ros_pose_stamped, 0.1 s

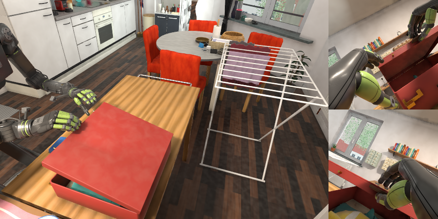R 487 -210 215, 81 19 -55, 57 -5 82, 20, tips 14 30 124, 21 65 126, 4 65 126, -12 65 122, -28 67 109. L 473 -5 151, 62 -62 -48, -34 34 -88, 91, tips 15 6 124, 21 -100 126, 4 -99 126, -12 -100 122, -28 -99 105. Base. Camera 782 -809 724, 6 81 -59, 100 -6 3
right_pose: {position: {x: 0.4866, y: -0.2097, z: 0.2152}, orientation: {x: 0.606, y: 0.638, z: 0.396, w: 0.262}}
right_gripper: {position: 0.0200}
right_thumb: {thumb_x: 0.0138, thumb_y: 0.0296, thumb_z: 0.1243}
right_index: {index_x: 0.0210, index_y: 0.0646, index_z: 0.1259}
right_middle: {middle_x: 0.0041, middle_y: 0.0646, middle_z: 0.1256}
right_ring: {ring_x: -0.0124, ring_y: 0.0646, ring_z: 0.1218}
right_little: {little_x: -0.0279, little_y: 0.0667, little_z: 0.1092}
left_pose: {position: {x: 0.4734, y: -0.0055, z: 0.1514}, orientation: {x: -0.327, y: 0.795, z: -0.473, w: 0.195}}
left_gripper: {position: 0.0908}
left_thumb: {thumb_x: 0.0150, thumb_y: 0.0063, thumb_z: 0.1245}
left_index: {index_x: 0.0211, index_y: -0.0995, index_z: 0.1256}
left_middle: {middle_x: 0.0039, middle_y: -0.0995, middle_z: 0.1256}
left_ring: {ring_x: -0.0125, ring_y: -0.0997, ring_z: 0.1217}
left_little: {little_x: -0.0277, little_y: -0.0992, little_z: 0.1051}
base: {forward: 0.0000, left: 0.0000, turn_left: 0.000}

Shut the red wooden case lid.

right_pose: {position: {x: 0.4804, y: -0.2064, z: 0.1912}, orientation: {x: 0.599, y: 0.643, z: 0.389, w: 0.276}}
right_gripper: {position: 0.0173}
right_thumb: {thumb_x: 0.0141, thumb_y: 0.0322, thumb_z: 0.1237}
right_middle: {middle_x: 0.0042, middle_y: 0.0651, middle_z: 0.1257}
right_ring: {ring_x: -0.0125, ring_y: 0.0647, ring_z: 0.1219}
right_little: {little_x: -0.0278, little_y: 0.0666, little_z: 0.1092}
left_pose: {position: {x: 0.4731, y: -0.0053, z: 0.1515}, orientation: {x: -0.327, y: 0.795, z: -0.473, w: 0.195}}
left_gripper: {position: 0.0902}
left_thumb: {thumb_x: 0.0151, thumb_y: 0.0059, thumb_z: 0.1244}
left_index: {index_x: 0.0210, index_y: -0.0991, index_z: 0.1253}
left_middle: {middle_x: 0.0040, middle_y: -0.0990, middle_z: 0.1250}
left_ring: {ring_x: -0.0125, ring_y: -0.0999, ring_z: 0.1217}
left_little: {little_x: -0.0278, little_y: -0.0992, little_z: 0.1049}
base: {forward: -0.0001, left: 0.0001, turn_left: 0.000}
